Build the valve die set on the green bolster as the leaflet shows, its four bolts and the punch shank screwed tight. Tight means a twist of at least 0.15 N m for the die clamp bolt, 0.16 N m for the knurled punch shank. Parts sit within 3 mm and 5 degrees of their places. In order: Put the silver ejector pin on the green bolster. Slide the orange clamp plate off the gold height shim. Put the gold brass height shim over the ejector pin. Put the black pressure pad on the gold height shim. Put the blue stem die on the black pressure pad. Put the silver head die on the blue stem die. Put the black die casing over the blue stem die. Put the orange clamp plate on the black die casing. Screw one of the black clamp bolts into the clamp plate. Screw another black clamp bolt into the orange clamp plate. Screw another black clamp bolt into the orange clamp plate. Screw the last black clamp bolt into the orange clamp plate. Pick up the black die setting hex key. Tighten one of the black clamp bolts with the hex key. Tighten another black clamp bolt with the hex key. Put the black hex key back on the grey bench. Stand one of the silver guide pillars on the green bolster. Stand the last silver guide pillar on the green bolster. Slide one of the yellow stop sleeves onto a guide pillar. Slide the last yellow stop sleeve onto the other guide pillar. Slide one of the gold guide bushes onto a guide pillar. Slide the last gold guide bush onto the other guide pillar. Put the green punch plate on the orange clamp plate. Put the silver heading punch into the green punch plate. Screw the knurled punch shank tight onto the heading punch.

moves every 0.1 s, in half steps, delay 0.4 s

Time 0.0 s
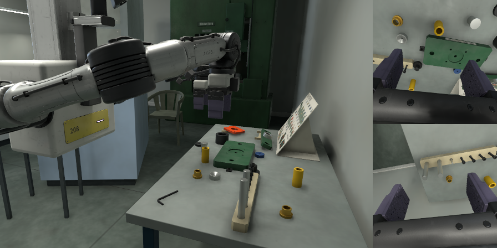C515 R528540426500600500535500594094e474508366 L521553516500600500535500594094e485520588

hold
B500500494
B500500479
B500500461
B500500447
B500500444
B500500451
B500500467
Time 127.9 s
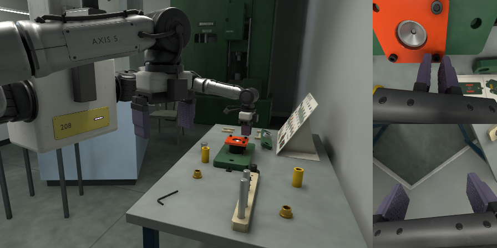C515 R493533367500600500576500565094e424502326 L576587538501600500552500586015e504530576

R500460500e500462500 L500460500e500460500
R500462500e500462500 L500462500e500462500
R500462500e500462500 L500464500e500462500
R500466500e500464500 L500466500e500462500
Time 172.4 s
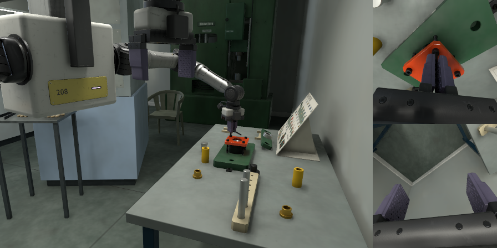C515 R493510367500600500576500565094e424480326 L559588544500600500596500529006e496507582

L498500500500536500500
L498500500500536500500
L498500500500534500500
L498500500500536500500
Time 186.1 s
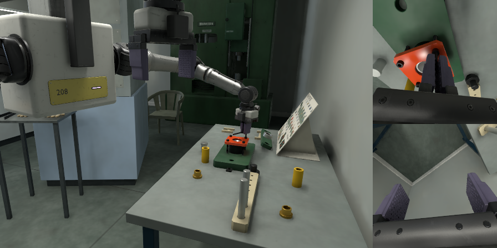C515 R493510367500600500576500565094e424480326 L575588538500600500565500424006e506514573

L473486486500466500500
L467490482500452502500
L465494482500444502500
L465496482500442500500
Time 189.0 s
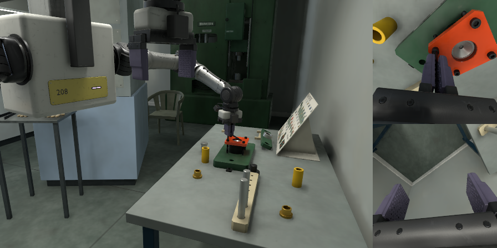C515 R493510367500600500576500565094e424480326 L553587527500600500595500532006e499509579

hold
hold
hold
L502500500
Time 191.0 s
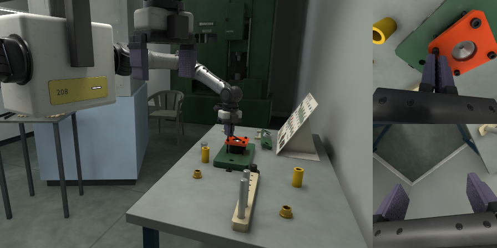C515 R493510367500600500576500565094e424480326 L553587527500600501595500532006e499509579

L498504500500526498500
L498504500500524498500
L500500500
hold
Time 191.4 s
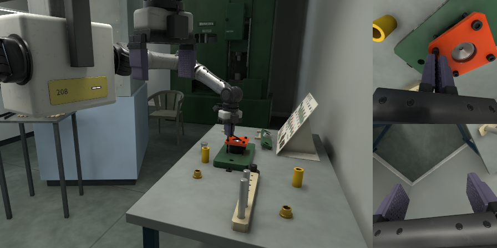C515 R493510367500600500576500565094e424480326 L553587527499600500593501538006e500509579

hold
L500500500500514500500
L498500500500528500500
L498500500500534500500
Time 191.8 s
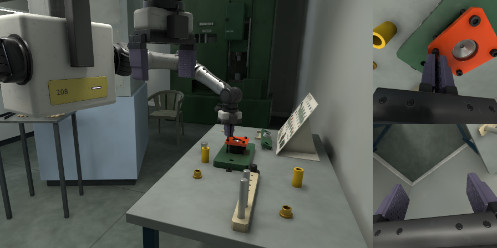C515 R493510367500600500576500565094e424480326 L553588527500600500597500525006e499509579

L498500500500534500500
L498500500500534500500
L498500500500534502500
L498500500500534502500
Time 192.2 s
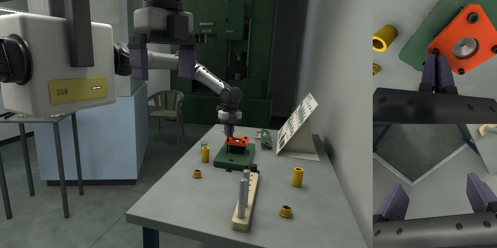C515 R493510367500600500576500565094e424480326 L553588527500600500599500516006e499509579

L498500500500534500500
L498500500498534500500
L498500500498534500500
L498500500500534500500
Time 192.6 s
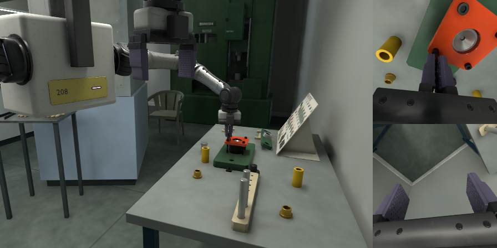C515 R493510367500600500576500565094e424480326 L553588527500600501599500487006e499509579

L498500500500534500500
L498500502500534500500
L498500502500536500500
L498500502500536500500
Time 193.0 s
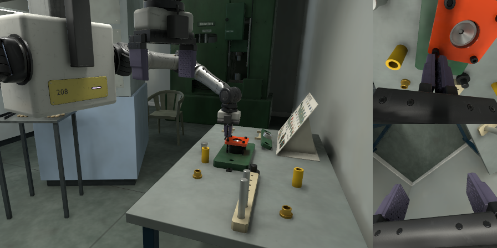C515 R493510367500600500576500565094e424480326 L552588527500600500593500463006e499509580

L498500502500536500500
L498500502500536500500
L498500502500536500500
L498500502500528500500
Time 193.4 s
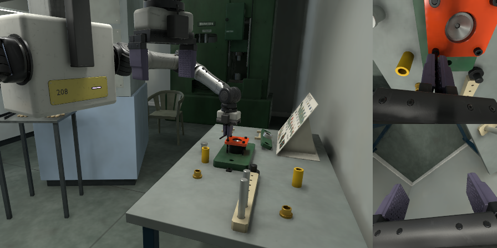C515 R493510367500600500576500565094e424480326 L552588527500600500583500444006e499509580

L500500500500500500500
L500500500
hold
hold
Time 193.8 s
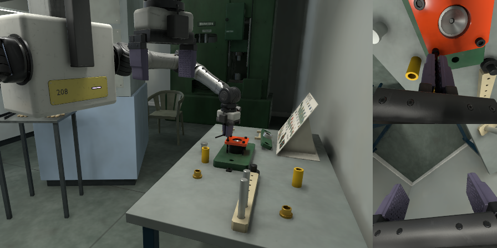C515 R493510367500600500576500565094e424480326 L552588527500600500565500424006e498509580

hold
L500500500500508500500
L500500502500516500500
L500500500500514500500
hold
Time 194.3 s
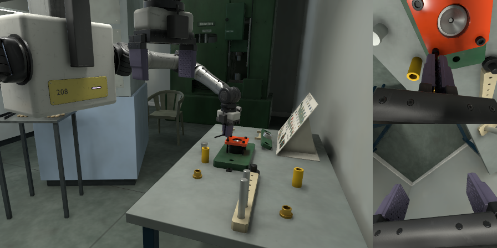C515 R493510367500600500576500565094e424480326 L552588527500600500567500425006e498509580

hold
L500500500500488500500
L500500500500476500500
L500500500500478500500
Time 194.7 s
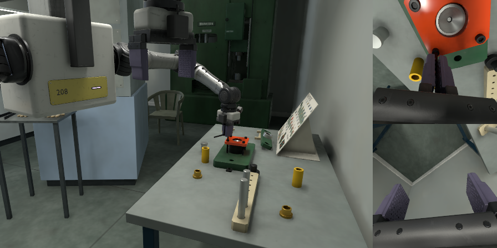C515 R493510367500600500576500565094e424480326 L552588527500600500562500421006e499509580

L500498500500486500500
L500492500
L496486498500500500500
L485480483502510500500
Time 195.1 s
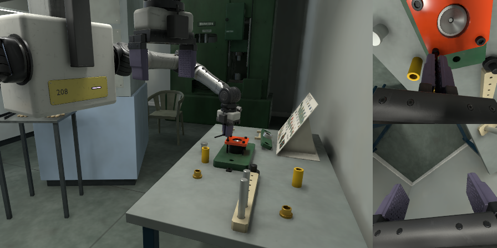C515 R493510367500600500576500565094e424480326 L552588527500600500570500428006e499509580

L472476464504522498500
L454482441508538499500
L437490424512550499500
L432496415514562497500
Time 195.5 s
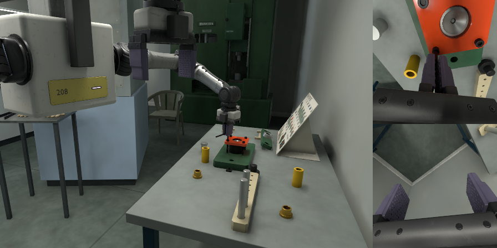C515 R493510367500600500576500565094e424480326 L551586527500600500572500431006e498508580

L434500415512568497500
L437502420512570497500
L441502424510570495500
L445504428511570493500
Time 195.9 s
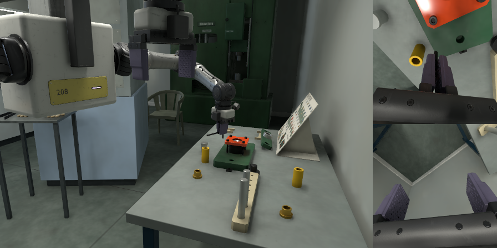C515 R493510367500600500576500565094e424480326 L540583514503600507547505412006e502511577

L447504430509570493500e537536450
L451506429509570493500
L459506427507570492500
L467508424507570492500
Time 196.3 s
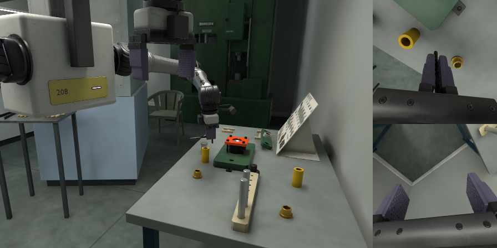C515 R493510367500600500576500565094e424480326 L527583497512598512498513401006e509520569

L477508420505568488500
L482508417503568486500
L480508416501570486500
L471512418499570486500
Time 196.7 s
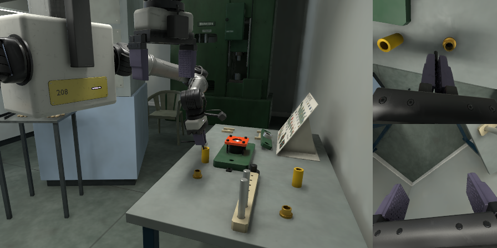C515 R493510367500600500576500565094e424480326 L517584482524597509450520416006e517529556

L465514417499570484500
L457516421497568482500
L449518422495568480500
L439522430492568477500
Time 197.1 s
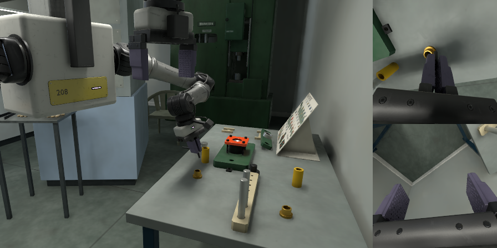C515 R493510367500600500576500565094e424480326 L513586466534594498420528446006e522534545

L428528437490566475500
L417540452490564475500
L414552466488560475500
L428566471488552477500e488532467
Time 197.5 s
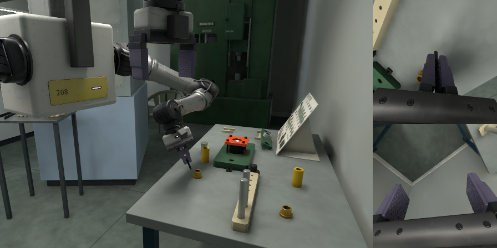C515 R493510367500600500576500565094e424480326 L504589449540589477408539491006e525541531

L450574473487542481500e495520462
L475568480491530487500e496514476
L490554493494516494500
L498530502498506498500
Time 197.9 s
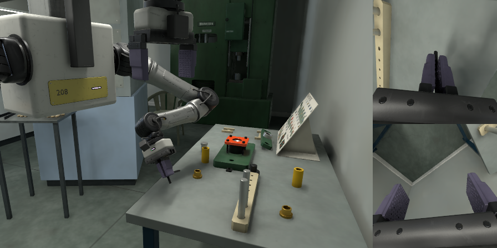C515 R493510367500600500576500565094e424480326 L488597438539578451422556528006e523550522

hold
L502500498500500500500
hold
L500500500500500500510
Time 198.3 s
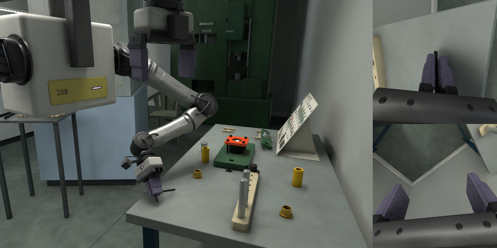C515 R493510367500600500576500565094e424480326 L480612434534570437437567540006e521555517

hold
hold
hold
hold
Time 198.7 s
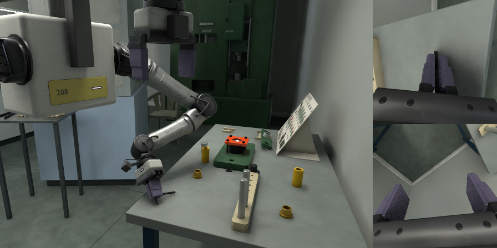C515 R493510367500600500576500565094e424480326 L480612434534570437437567540006e521554517

hold
hold
L500500502
L498500502
L494500506
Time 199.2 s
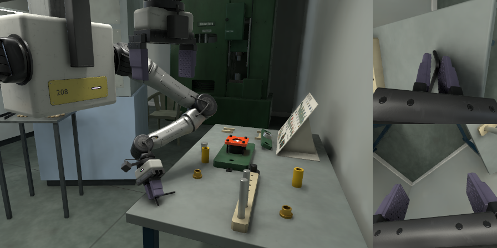C515 R493510367500600500576500565094e424480326 L480612434534570437437567540016e521554517

L489500507
L485500509
L485500509
hold
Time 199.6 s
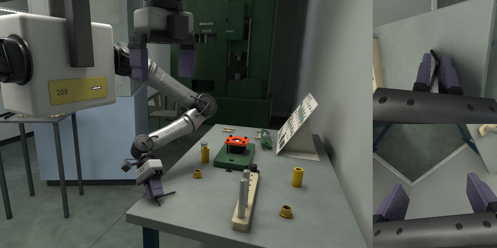C515 R493510367500600500576500565094e424480326 L480612434534570437437567540016e521555517

L498500502
L500500500
hold
L500498500500500500527
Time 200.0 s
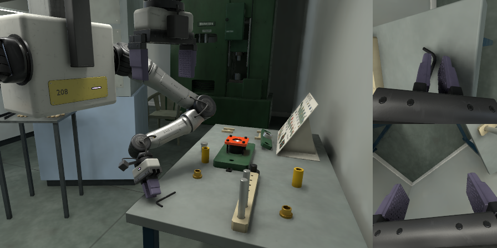C515 R493510367500600500576500565094e424480326 L477612436534570437437567540016e520556518

L500478500502496500500
L504456500506492502500
L515434493510484507500
L529422488513474509500
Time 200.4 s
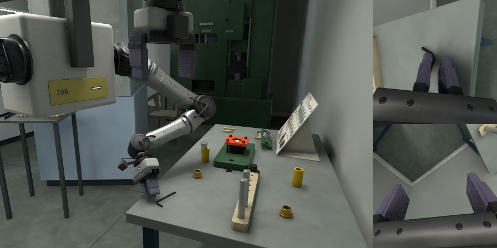C515 R493510367500600500576500565094e424480326 L477612436534570437437567540016e520556518

L544418479515466511500
L556422476519462513500
L565428488519460517500
L572434501519458519500
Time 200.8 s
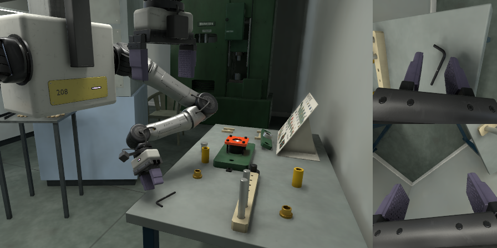C515 R493510367500600500576500565094e424480326 L480599435538575446430561537043e523552514

L580446501516454523500
L587456490516452525500
L591468482514452527500
L594474478512452529500
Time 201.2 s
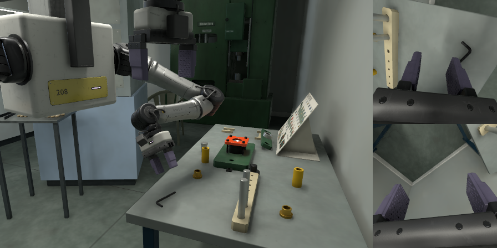C515 R493510367500600500576500565094e424480326 L491585432541584465417550524043e527545509

L594480478508452529500
L596486476506452528500
L596490474504456526500
L594494474500460524500
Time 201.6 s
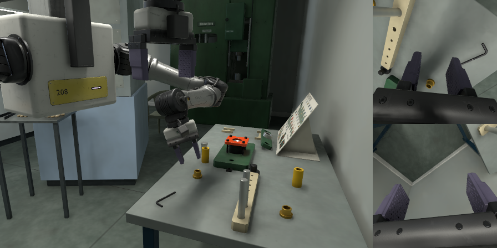C515 R493510367500600500576500565094e424480326 L510577430531594488405531497043e531535509

L592498474499466520500
L588502476499470518500
L568510479499480512500
L545516485498488506500
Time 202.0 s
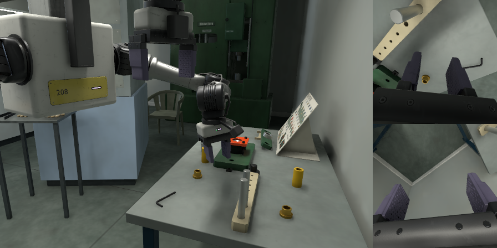C515 R493510367500600500576500565094e424480326 L533574424510599500408510462043e532531505

L520514493498494502500
hold
hold
hold
